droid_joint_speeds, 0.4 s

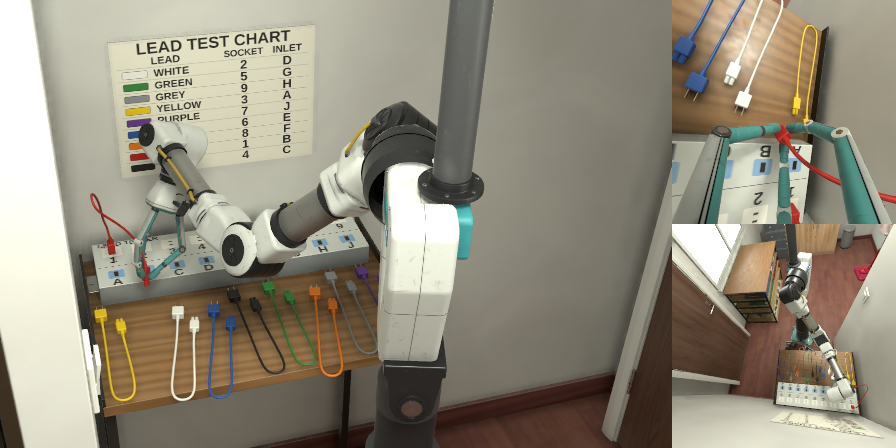R joints 39 11 51 74 6 -114 -45, 522 -506 911, 27 40 -87, 96 -4 28, 10, tips 0 -13 198, 9 5 197, -10 6 198. Torso joints 518. Base. Camera 131 1085 2116, 0 -83 -56, -100 -2 3

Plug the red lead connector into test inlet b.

[-0.25, -0.01, 0.25, 0.35, 0.48, 0.35, -0.71, 1.00, 0.000, 0.000, 0.000, 0.000, 0.000, 0.000, 0.000, 0.000, 0.000, 0.000, 0.000, 0.000, 0.000]
